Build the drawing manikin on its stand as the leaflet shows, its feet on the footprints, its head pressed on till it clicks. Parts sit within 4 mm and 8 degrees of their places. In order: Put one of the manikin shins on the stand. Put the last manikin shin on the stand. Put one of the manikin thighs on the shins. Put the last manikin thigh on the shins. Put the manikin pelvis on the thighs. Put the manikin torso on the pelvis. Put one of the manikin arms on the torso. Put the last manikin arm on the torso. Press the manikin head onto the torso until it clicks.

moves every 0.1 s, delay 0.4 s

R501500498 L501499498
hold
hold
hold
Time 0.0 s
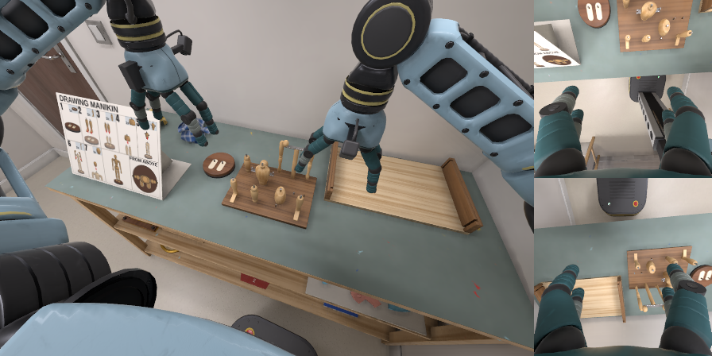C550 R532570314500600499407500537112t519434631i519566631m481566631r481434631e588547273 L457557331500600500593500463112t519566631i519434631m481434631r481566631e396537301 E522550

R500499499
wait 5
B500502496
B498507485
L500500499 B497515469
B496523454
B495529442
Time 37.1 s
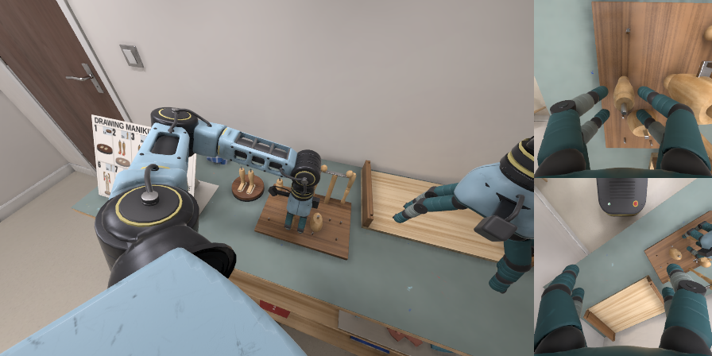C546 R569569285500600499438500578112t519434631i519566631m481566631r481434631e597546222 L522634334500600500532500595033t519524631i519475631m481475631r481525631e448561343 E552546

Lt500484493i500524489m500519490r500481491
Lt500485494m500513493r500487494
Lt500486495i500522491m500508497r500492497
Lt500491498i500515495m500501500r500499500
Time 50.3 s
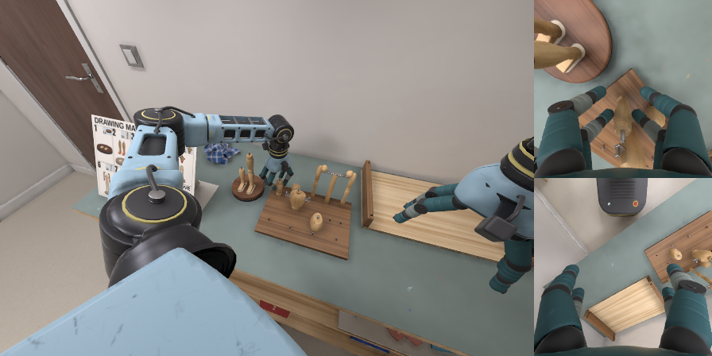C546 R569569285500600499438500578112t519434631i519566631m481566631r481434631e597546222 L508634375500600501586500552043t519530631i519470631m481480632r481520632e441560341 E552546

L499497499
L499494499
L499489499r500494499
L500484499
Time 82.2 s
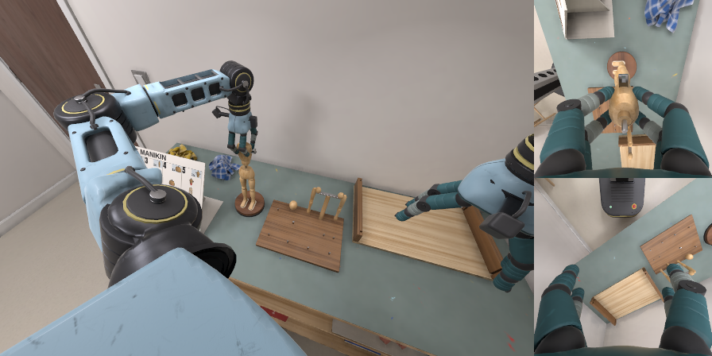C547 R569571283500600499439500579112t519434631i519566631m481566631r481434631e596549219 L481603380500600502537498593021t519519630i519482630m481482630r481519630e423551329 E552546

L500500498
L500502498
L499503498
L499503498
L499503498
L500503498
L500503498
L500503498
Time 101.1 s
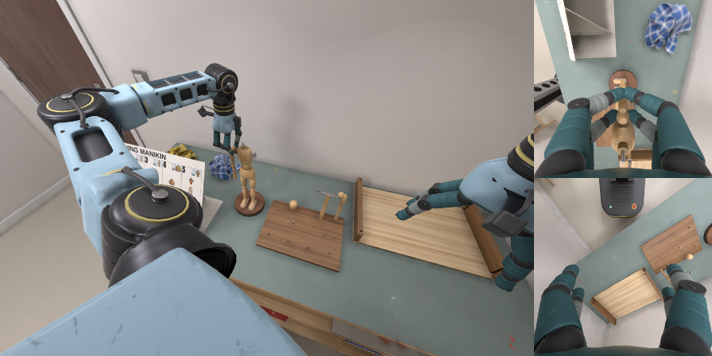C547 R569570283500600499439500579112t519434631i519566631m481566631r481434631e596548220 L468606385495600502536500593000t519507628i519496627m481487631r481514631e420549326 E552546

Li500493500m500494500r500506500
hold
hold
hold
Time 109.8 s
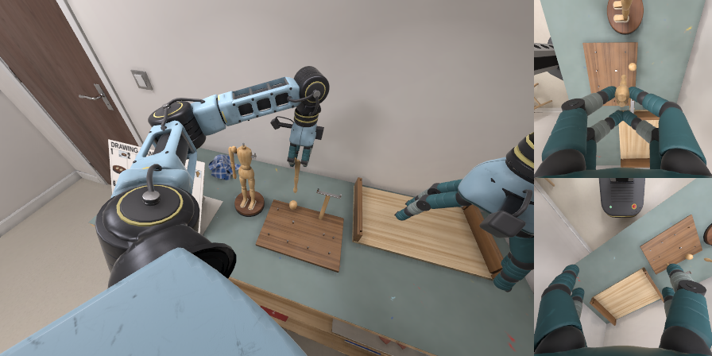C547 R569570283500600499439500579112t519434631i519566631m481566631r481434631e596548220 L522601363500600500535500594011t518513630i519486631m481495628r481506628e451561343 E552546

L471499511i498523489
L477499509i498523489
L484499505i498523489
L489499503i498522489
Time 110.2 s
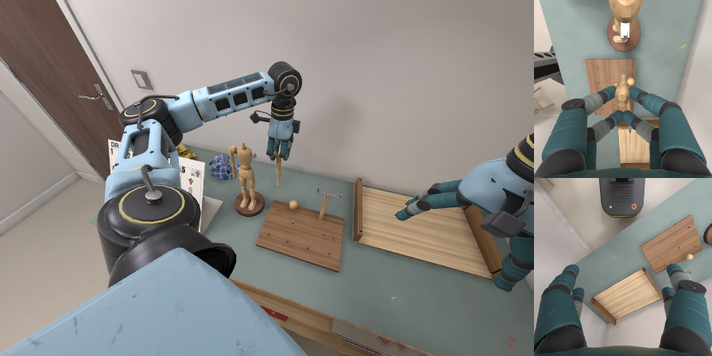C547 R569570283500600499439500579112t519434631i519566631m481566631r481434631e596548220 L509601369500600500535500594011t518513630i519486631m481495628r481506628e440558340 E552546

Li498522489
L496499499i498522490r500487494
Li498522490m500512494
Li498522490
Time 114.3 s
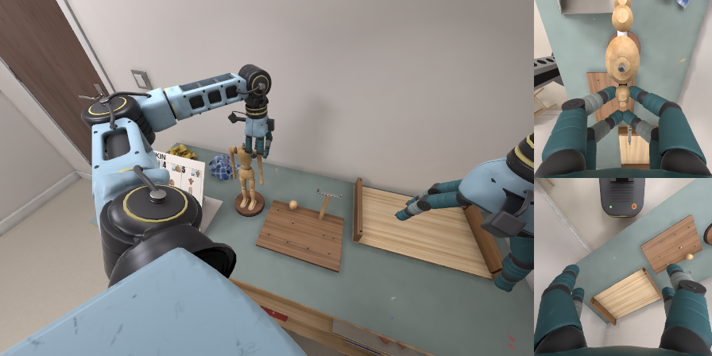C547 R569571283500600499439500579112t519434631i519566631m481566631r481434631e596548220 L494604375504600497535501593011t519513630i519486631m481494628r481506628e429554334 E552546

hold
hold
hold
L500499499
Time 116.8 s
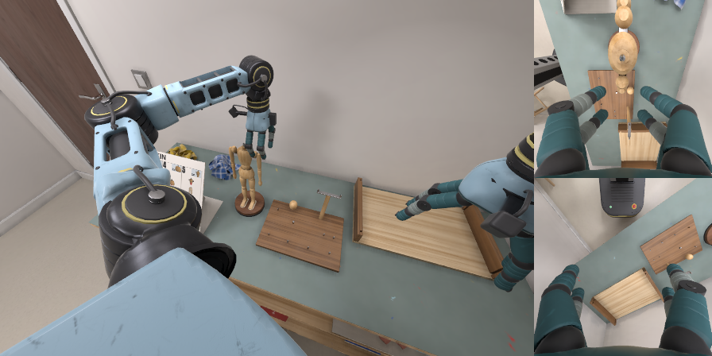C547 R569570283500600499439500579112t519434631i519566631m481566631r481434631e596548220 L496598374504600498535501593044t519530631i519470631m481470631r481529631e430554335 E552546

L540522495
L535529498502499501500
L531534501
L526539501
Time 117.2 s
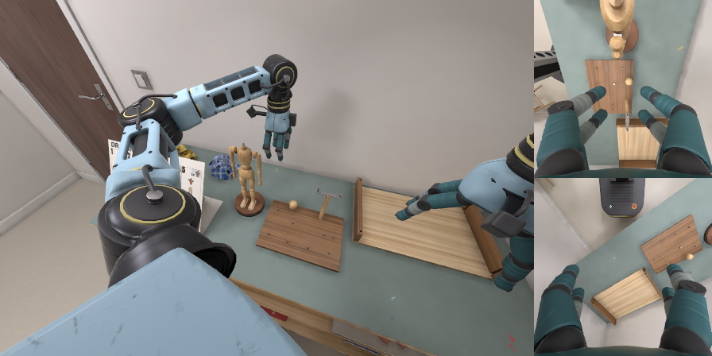C547 R569571283500600499439500579112t519434631i519566631m481566631r481434631e596548220 L510599371501600498534501594044t519530631i519470631m481470631r481530631e440558340 E552546

L521543501501500500500
L513546500
L506548500
L501548499
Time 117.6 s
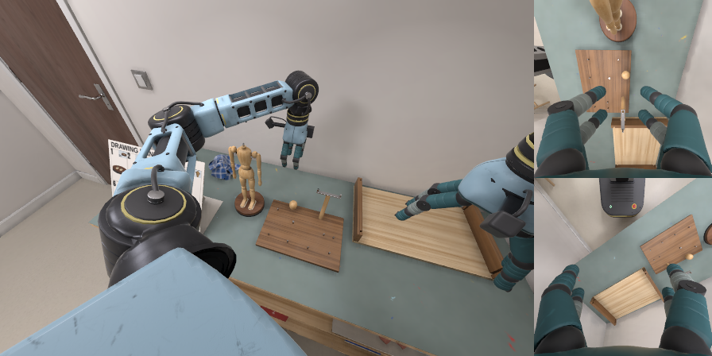C547 R569570283500600499439500579112t519434631i519566631m481566631r481434631e596548220 L522608371499600500533501594044t519530631i519470631m481470631r481530631e451563343 E552546

L499548499
L499545499
L500542499
L500536499
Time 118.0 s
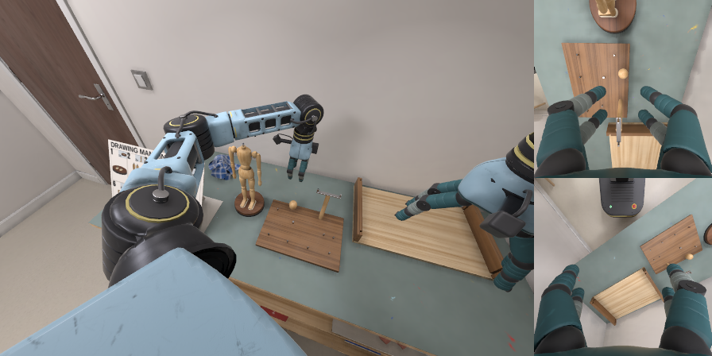C547 R569570283500600499439500579112t519434631i519566631m481566631r481434631e596548220 L526624372499600500533501594044t519530631i519470631m481470631r481530631e456568343 E552546

L499530499
L499521499
L499514499
L499507499
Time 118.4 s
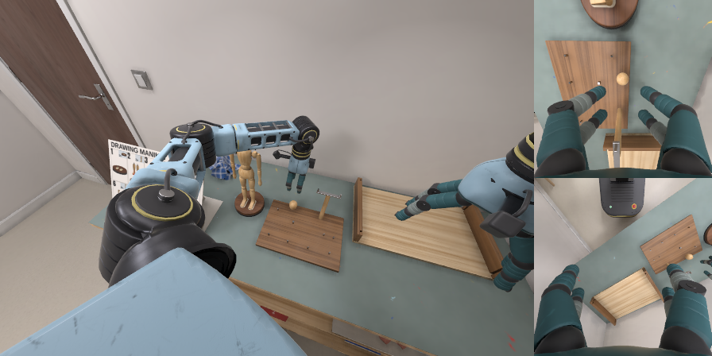C547 R569570283500600499439500579112t519434631i519566631m481566631r481434631e596548220 L527639372499600500533501594044t519530631i519470631m481470631r481530631e457573342 E552546

hold
hold
hold
L500502498
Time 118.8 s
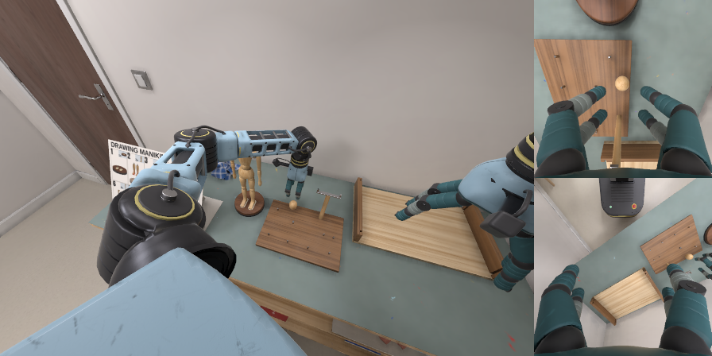C547 R569570283500600499439500579112t519434631i519566631m481566631r481434631e596548220 L526646372499600500533500594044t519530631i519470631m481470631r481530631e458575341 E552546

L500506498
L500513497
L500519496
L500524496
L500526497
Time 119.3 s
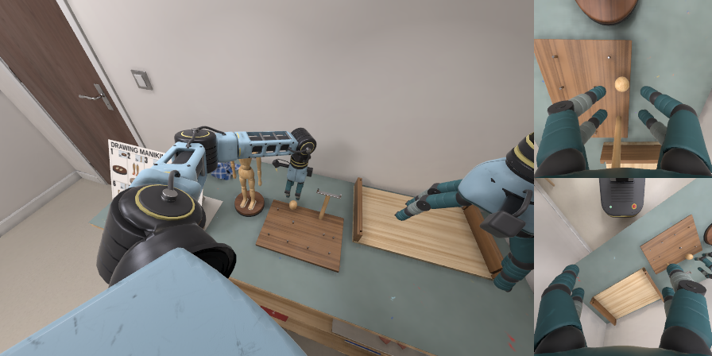C547 R569570283500600499439500579112t519434631i519566631m481566631r481434631e596548220 L526647372499600500533500594044t519530631i519470631m481470631r481530631e458576341 E552546

L500527497
L500527497
L500526497
L500524498
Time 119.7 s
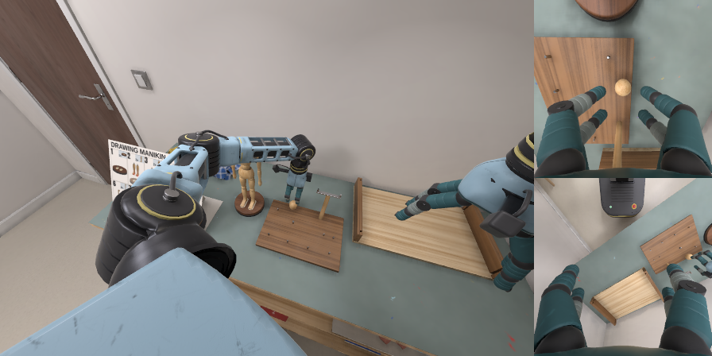C547 R569570283500600499439500579112t519434631i519566631m481566631r481434631e596548220 L526652372499600500533500594044t519530631i519470631m481470631r481530631e459578341 E552546

L500519499
L499514499
L499508498
hold
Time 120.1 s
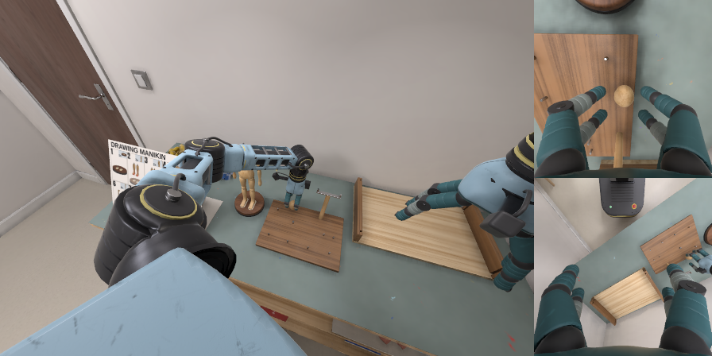C547 R569570283500600499439500579112t519434631i519566631m481566631r481434631e596548220 L526663371499600500533500594044t519530631i519470631m481470631r481530631e462581339 E552546

hold
hold
L501499500
L501499501
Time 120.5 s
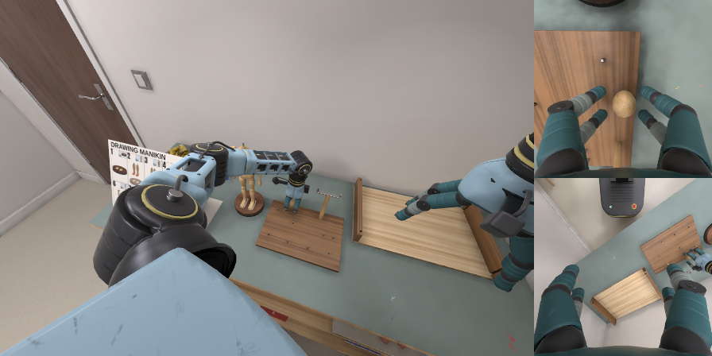C547 R569570283500600499439500579112t519434631i519566631m481566631r481434631e596548220 L526668371499600500533500594044t519530631i519470631m481470631r481530631e463584339 E552546

hold
hold
hold
hold
Lt500488500i500512500m500512500r500489500
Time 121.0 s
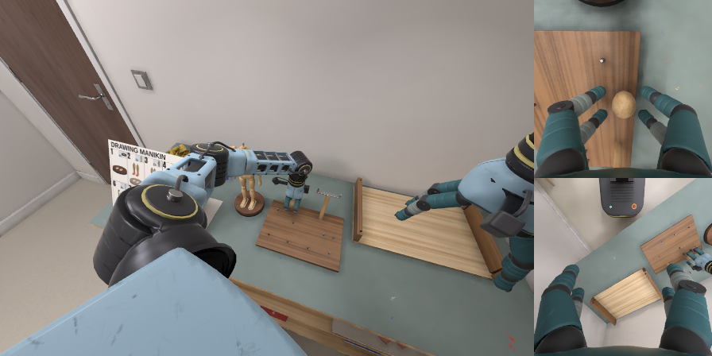C547 R569570283500600499439500579112t519434631i519566631m481566631r481434631e596548220 L527668371499600500533500594044t519530631i519470631m481470631r481530631e464584339 E552546

hold
Lt500488500i500512500m500512500r500489500
Lt500495500i500508500m500511500r500489500
Lt500495500m500505500r500496500
Lt500495500i500505500m500505500r500496500
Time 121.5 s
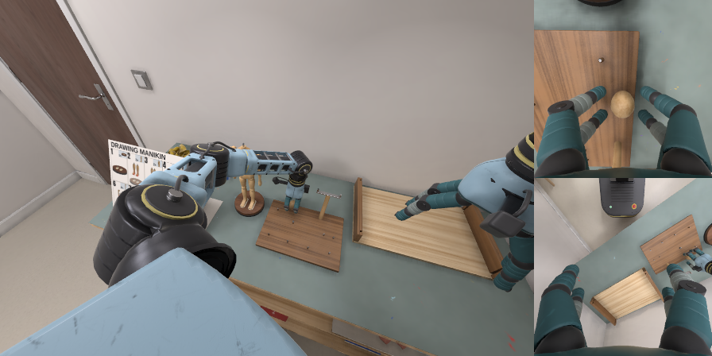C547 R569570283500600499439500579112t519434631i519566631m481566631r481434631e596548220 L527668372499600500533500594040t519528631i519472631m481472631r481528631e464584339 E552546

Lt500498499i500503499m500503499r500498499
Lt500494497i500511496m500511496r500489496
Lt500492496i500514494m500514494r500486495
hold
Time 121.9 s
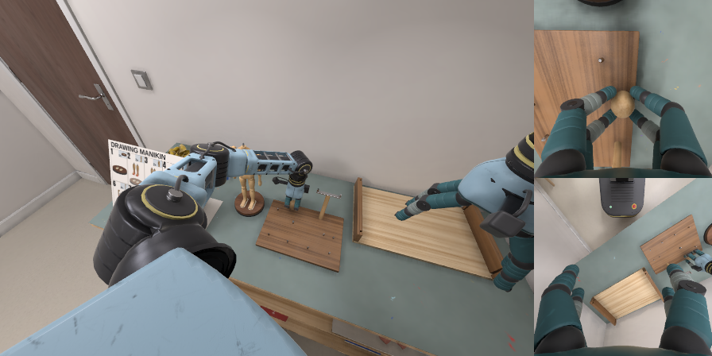C547 R569570283500600499439500579112t519434631i519566631m481566631r481434631e596548220 L527668372499600500533500594016t519516631i519484631m481485631r481516631e464584339 E552546

Lt499492497i500513494m500510496
Li500510496
Li500507497r500493497
Lt499494498i500506498
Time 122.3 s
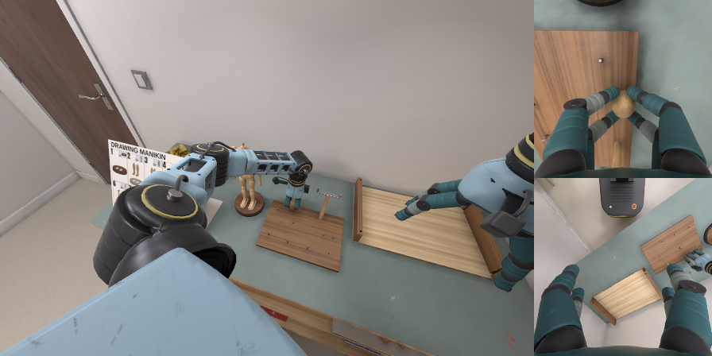C547 R569570283500600499439500579112t519434631i519566631m481566631r481434631e596548220 L527668372499600500533500594008t519512630i519488630m481490630r481511630e464584339 E552546

hold
Lt499495499i500506498m500508497r500494498
hold
Lt499496498i500505498m500507497r500495498
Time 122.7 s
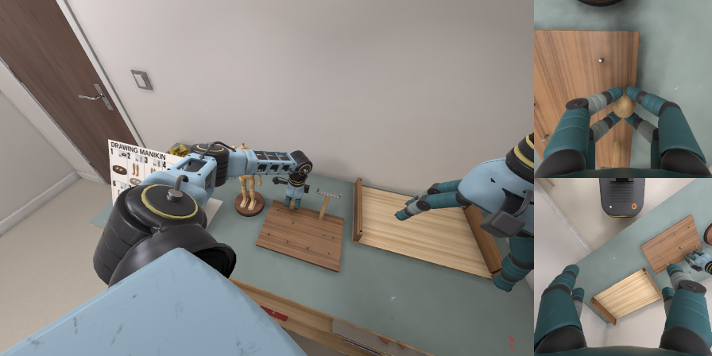C547 R569570283500600499439500579112t519434631i519566631m481566631r481434631e596548220 L527668372499600500533500594002t519511629i519492629m481491629r481509629e464584339 E552546

Lt499497499i500503499m500505498r500497499
L500496499i500502499m500504498r500498499
L500493499t499497499e500495502
L499487499t499497499i500501499m500503499
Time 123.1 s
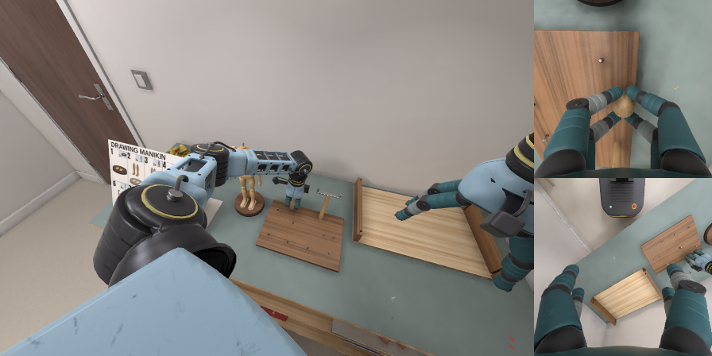C547 R569570283500600499439500579112t519434631i519566631m481566631r481434631e596548220 L527668372499600500533500594003t519511630i519492629m481491629r481509629e464584339 E552546

L499481499r500498499
L500473499
L500466499
L500457499
L500451499
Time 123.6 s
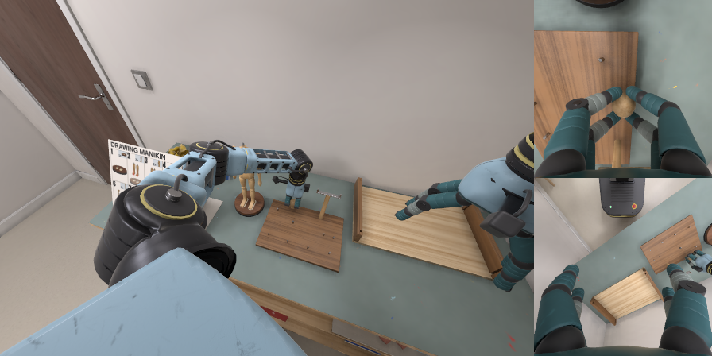C547 R569570283500600499439500579112t519434631i519566631m481566631r481434631e596548220 L527666372499600500533500594004t519511630i519491629m481491630r481509629e463583339 E552546

L500446499
L500443499
L499442498
L499441497
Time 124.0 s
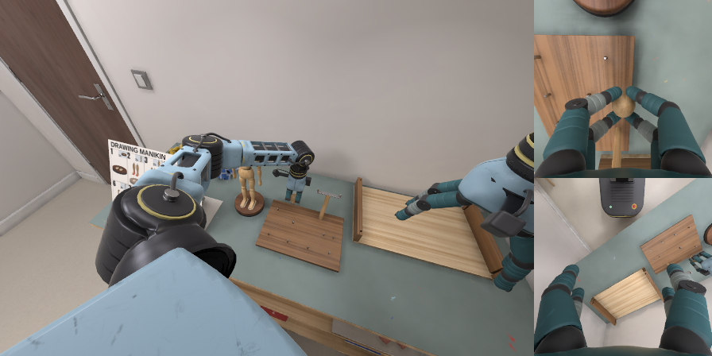C547 R569570283500600499439500579112t519434631i519566631m481566631r481434631e596548220 L527656372500600501533500594004t519511630i519491629m481491630r481509629e460578341 E552546

L499442497
L500442498
L499443499
L496443499
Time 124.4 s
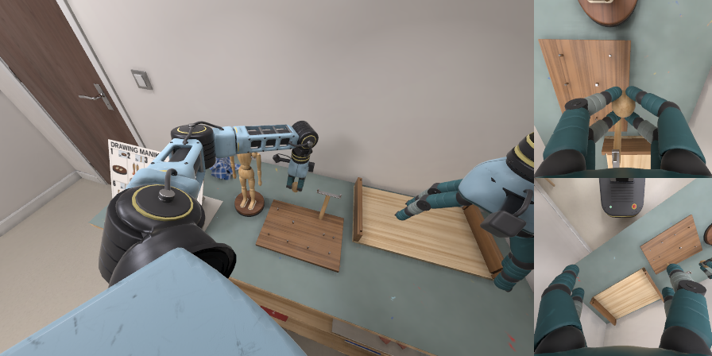C547 R569570283500600499439500579112t519434631i519566631m481566631r481434631e596548220 L527638372500600501533499594004t519511630i519491629m481491630r481509629e457572342 E552546

L490445500
L481446500i500502500m500505498
L471451501
L463455502
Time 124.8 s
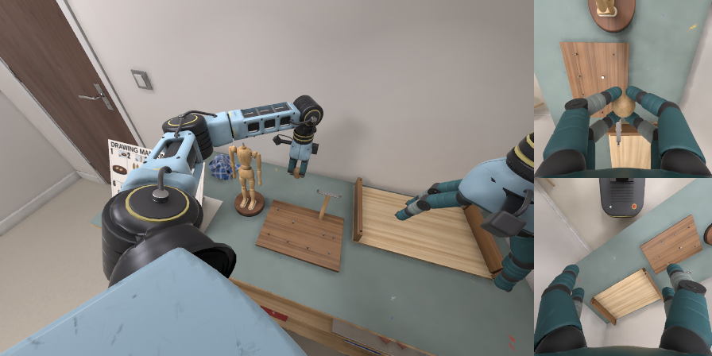C547 R569570283500600499439500579112t519434631i519566631m481566631r481434631e596548220 L526619372500600501533499594004t519511630i519491629m481491630r481509629e455567343 E552546

L456462503
L452468504i500501500m500504498r500499500
L450473503
L451477503
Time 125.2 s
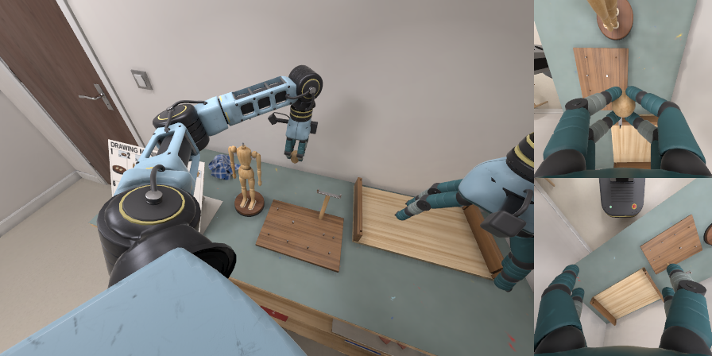C547 R569570283500600499439500579112t519434631i519566631m481566631r481434631e596548220 L521602372500600501533499594004t519511630i519491630m481491630r481509629e452562343 E552546

L455483504t499498499m500503499
L460489506
L467495506
L473499505i501500500r501500500
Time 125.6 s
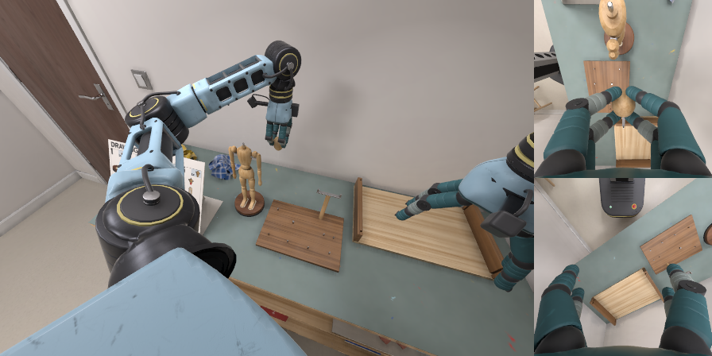C547 R569570283500600499439500579112t519434631i519566631m481566631r481434631e596548220 L507591374500600501533499594004t519511630i519491630m481491630r481510629e441557340 E552546

L481500502
L488500500
L493500499
Li501501499r500499500
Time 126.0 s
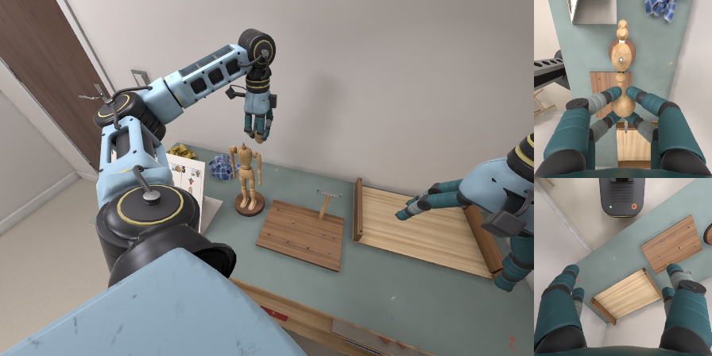C547 R569570283500600499439500579112t519434631i519566631m481566631r481434631e596548220 L493586376500600500533500594004t519511630i519491630m481490630r481509629e432554336 E552546

hold
hold
L498499499t499497499i500502500m500505498
L495499499r500498499
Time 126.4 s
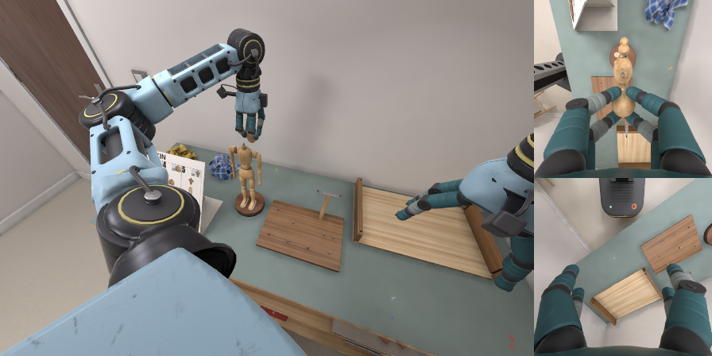C547 R569570283500600499439500579112t519434631i519566631m481566631r481434631e596548220 L488587377500600500533500594004t519511630i519491630m481490630r481510629e429553334 E552546

L491500500
L488500501
L486500502
L485500503t500498499i500501499m500504498r501500500
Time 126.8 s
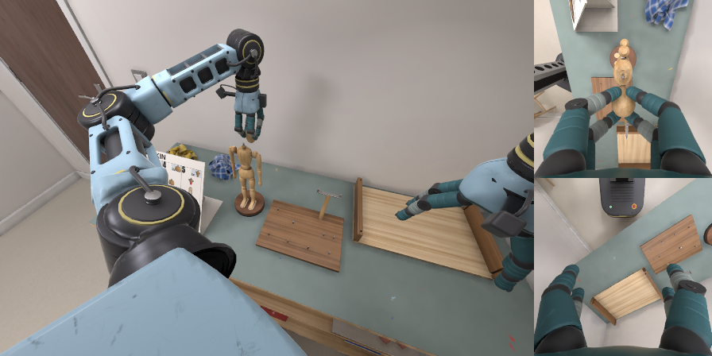C547 R569570283500600499439500579112t519434631i519566631m481566631r481434631e596548220 L488587378499600500533500594004t519511630i519491630m481491630r481510630e428553334 E552546

L488501502
L491501501m500503499
L495501500t499497499m500503499r500498500
Lt499496498i500502499m500505498r500497499
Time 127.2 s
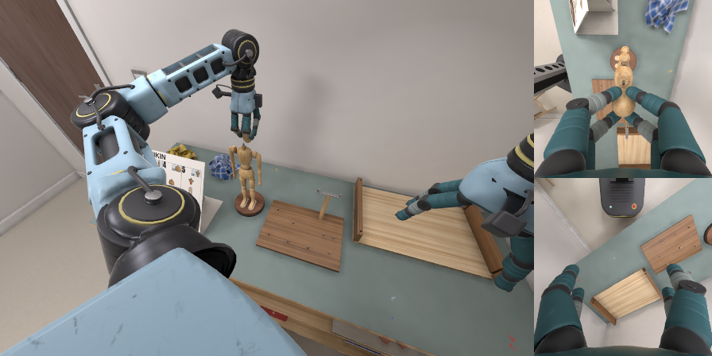C547 R569570283500600499439500579112t519434631i519566631m481566631r481434631e596548220 L484587378499600500533500594004t519511630i519491630m481491630r481509629e426552332 E552546

hold
hold
L500500498i501503499
Li501504499m501506497r501497499
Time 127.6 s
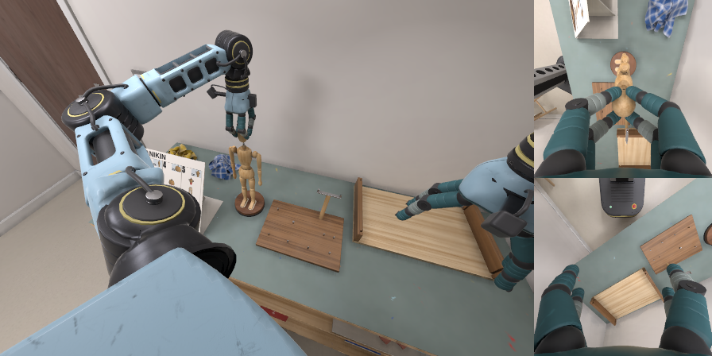C547 R569570283500600499439500579112t519434631i519566631m481566631r481434631e596548220 L481588380499600500533500594004t519511630i519491630m481491630r481510630e425551331 E552546

Lt499496499m501507497
L501501498r501496499
L501502498r501496498
L501503498t499497499r501497499
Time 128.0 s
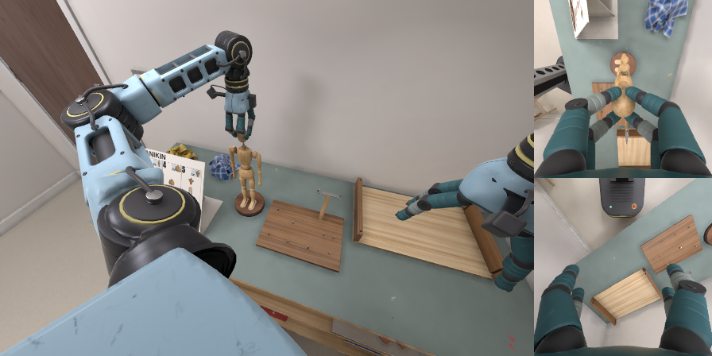C547 R569570283500600499439500579112t519434631i519566631m481566631r481434631e596548220 L481588380499600500533500594004t519510629i519491630m481491630r481509629e425551331 E552546

L500503498i501502499m501505498r501498499
L499502498t499498499r501499499
L499503498i501501500m501504499
L499503498
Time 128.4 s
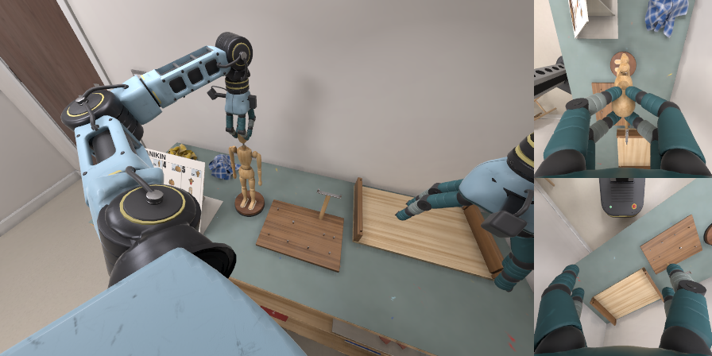C547 R569570283500600499439500579112t519434631i519566631m481566631r481434631e596548220 L481589380499600500533500594003t519511630i519491630m481491630r481509629e425551331 E552546

L500503498m501504498
L500503498i501502499m501505498
L500503498
L500503498
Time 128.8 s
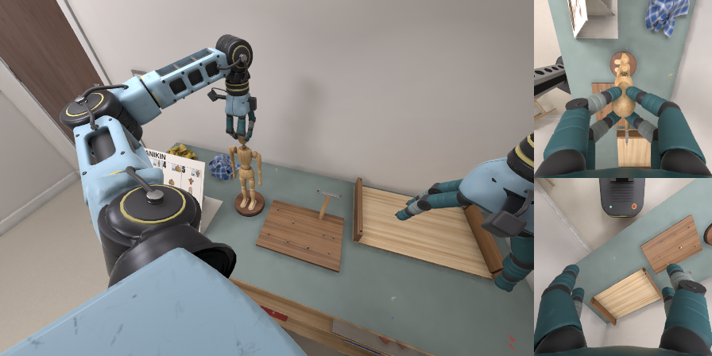C547 R569570283500600499439500579112t519434631i519566631m481566631r481434631e596548220 L481590380499600500533500594004t519511630i519491630m481491630r481510629e424551331 E552546

L500502498t499497498r501497499
L499502498t499496498m501505497
L499502499i501503499m501506497
L500503499t500495498i500505498m500508496r500495498
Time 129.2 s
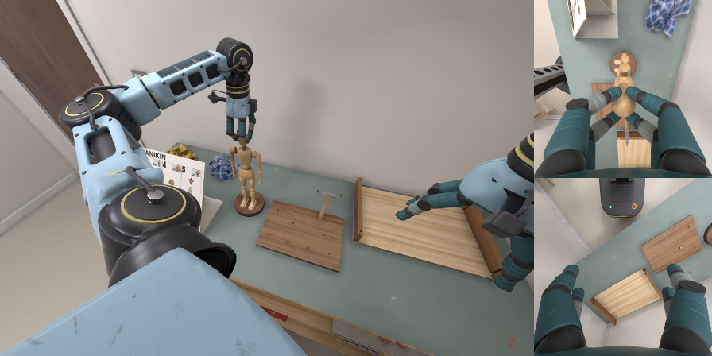C547 R569570283500600499439500579112t519434631i519566631m481566631r481434631e596548220 L481591379499600500533500594004t519511630i519491630m481491630r481510629e424551330 E552546

L500503499t500494498i500506498m500509496r500494498
hold
hold
L500499499
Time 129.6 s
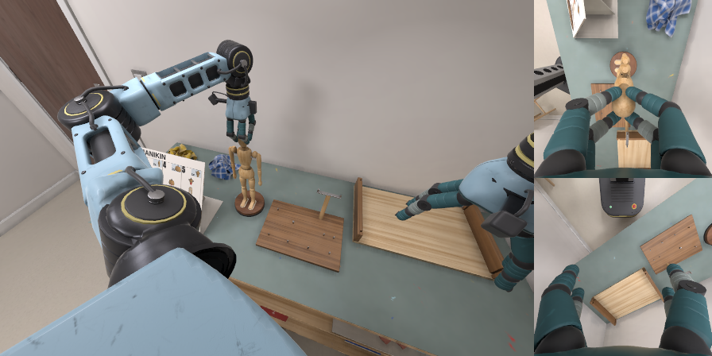C547 R569570283500600499439500579112t519434631i519566631m481566631r481434631e596548220 L481592379499600500533500594004t519511629i519491630m481491629r481509629e424551330 E552546

hold
hold
hold
hold
hold
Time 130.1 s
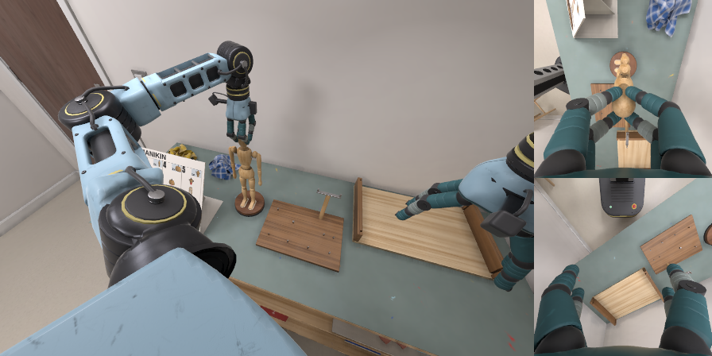C547 R569570283500600499439500579112t519434631i519566631m481566631r481434631e596548220 L481593380499600500533500594003t519510629i519492630m481491629r481509629e424551331 E552546

Lt499496498i501504498m501507497r501495498
L499499498i501504498r501496498
L499498498t499496499i501503499m501506498r501496499
L499497498i501503499m501506498r501496499
L500496499t499495498i501504498m501507497r501496498
L500497499
Lt499497499i501503499m501505498r501498499
Lt499498499i501502499m501505498r501498499
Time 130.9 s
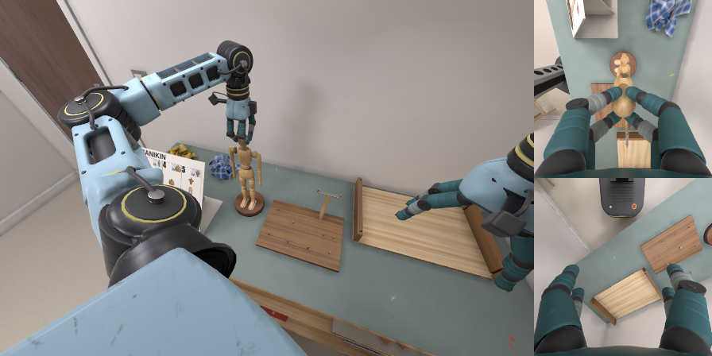C547 R569570283500600499439500579112t519434631i519566631m481566631r481434631e596548220 L481593380499600500533500594003t519511630i519491630m481491629r481509629e424551330 E552546

Li501502499m501505498r501498499
Li501502499m501505498r501498499
Lt499497499i501502499m501505498r501498499
Lt499496498i501503499m501506497r501496499
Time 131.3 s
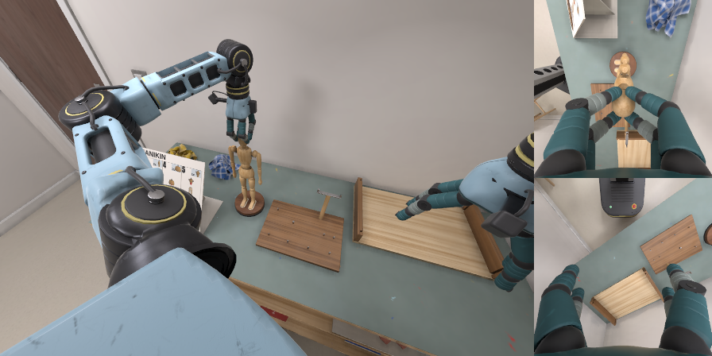C547 R569570283500600499439500579112t519434631i519566631m481566631r481434631e596548219 L481592380499600500533500594003t519510630i519491630m481491629r481509629e424551330 E552546

L500499498i501504499m501506497r501496499
L500500498i501504499r501496499
L500501498i501504499
hold
L500500498
hold
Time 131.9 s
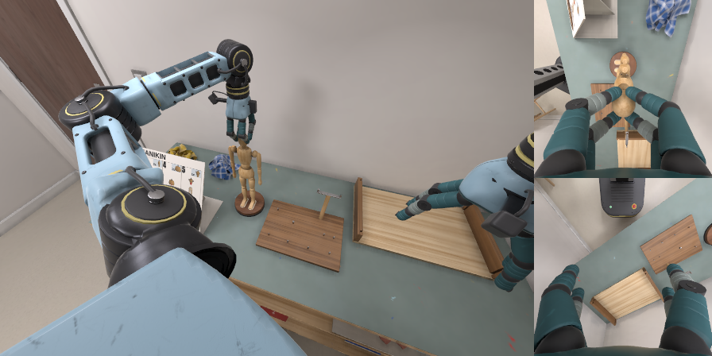C547 R569570283500600499439500579112t519434631i519566631m481566631r481434631e596548219 L481592380499600500533500594003t519511629i519491630m481491629r481509629e424551330 E552546

hold
Lt500498499i500501499m500503499r500498499
Lt500500501i500499500m500500501r500501500
Lt500502500i500498500m500498500r500502500
Lt500504500i500496500m500496500r500504500
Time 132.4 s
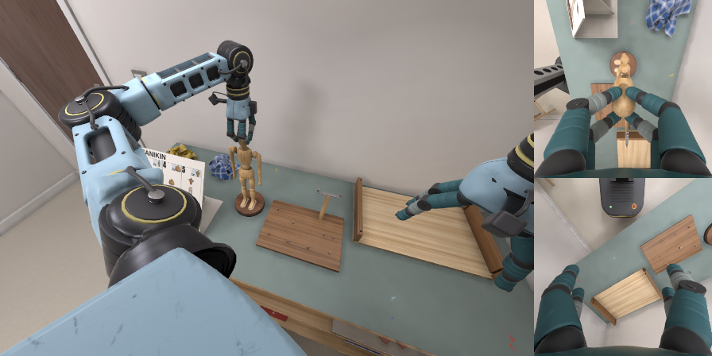C547 R569570283500600499439500579112t519434631i519566631m481566631r481434631e596548220 L481593380499600500533500594004t519511630i519491630m481491630r481510629e424551330 E552546

Lt499512500i500486501m500488500r500512501
Lt499525501i500470501m500472501r500528501
Lt500529500i500461498m500468500r500539499
Lt500519500i500477499m500478500r500524500
Lt500508500i500491500m500489500r500510500
Li500501501r500500501
hold
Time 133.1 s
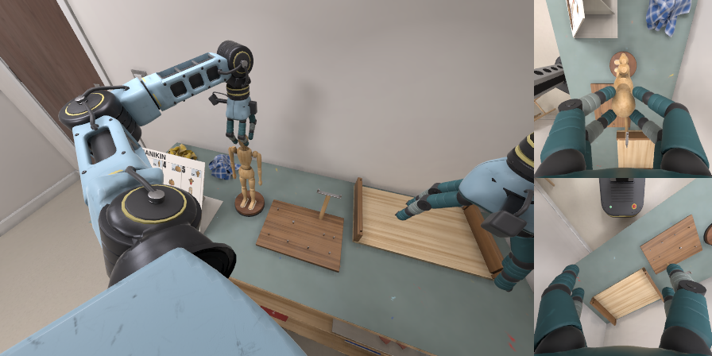C547 R569570283500600499439500579112t519434631i519566631m481566631r481434631e596548220 L481593380499600500533500594031t519524631i519478631m481479630r481521631e424551330 E552546

hold
L499498498r500499500
L499494498
L499486498
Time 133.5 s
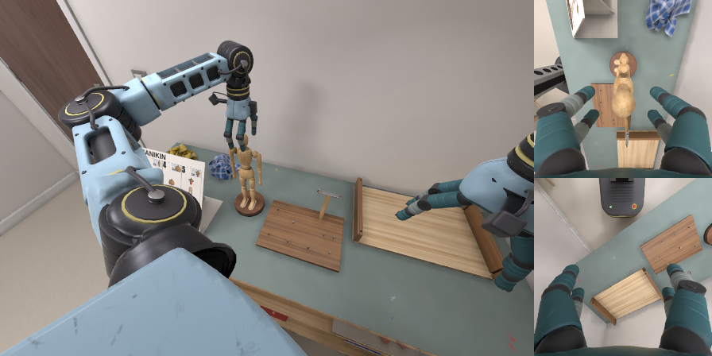C547 R569570283500600499439500579112t519434631i519566631m481566631r481434631e596548220 L481593380499600500533500594071t519543631i519456631m481457631r481544631e424551330 E552546

L499477498
L499469498
L499463498
L493463497
L482468495
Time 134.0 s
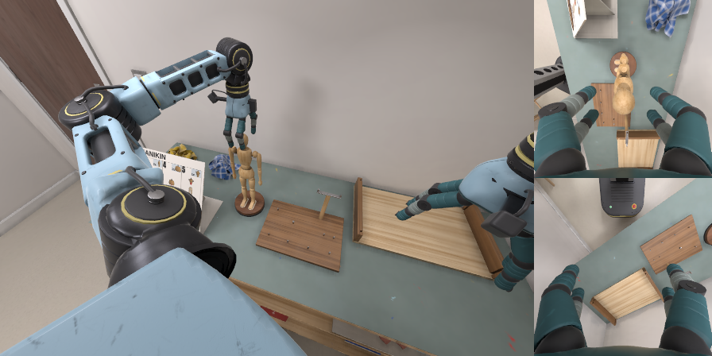C547 R569570283500600499439500579112t519434631i519566631m481566631r481434631e596548220 L481590380499600500533500594070t519543631i519457631m481457631r481543631e424551330 E552546

L471476493
L462484491
L458490491
L456493490
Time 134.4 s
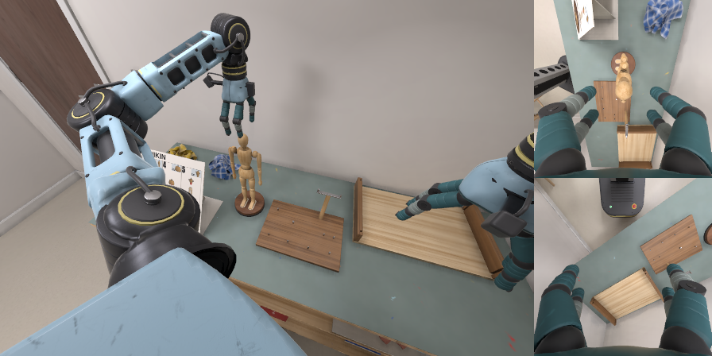C547 R569570283500600499439500579112t519434631i519566631m481566631r481434631e596548220 L480579379500600500533500594070t519543631i519457631m481457631r481543631e426551332 E552546

L459495491e478485474
L463495491
L470495492e485482477
L478496494
